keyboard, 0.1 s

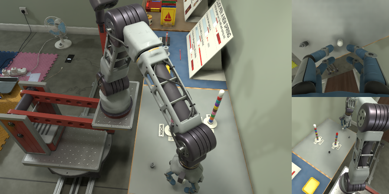R 123 713 274, 0 100 0, 86 0 -51, 31, tips 19 -24 147, 18 23 146, -18 24 147, -18 -23 147. Camera 771, 0 74 68, 100 0 0

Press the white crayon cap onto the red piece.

> x1
